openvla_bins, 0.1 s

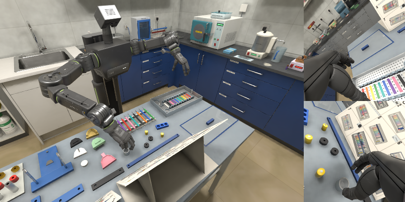R -123 208 696, 0 80 60, 93 22 -30, 44, tips 13 11 104, 20 68 105, 5 67 105, -8 34 56, -18 33 50. L 177 -188 952, 0 80 60, -73 -41 54, 81, tips 13 10 103, 18 -89 104, 3 -90 105, -11 -90 102, -24 -88 86. Base. Camera 647, 0 -80 -60

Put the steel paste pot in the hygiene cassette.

128 134 131 128 128 128 140 128 128 128 128 128 128 128 128 128 128 128 128 128 128 128 128 128 128 128 128 128 255 128 128 128 128 128 128 128 128 128 128 128 128 128 128 128 128 128 128
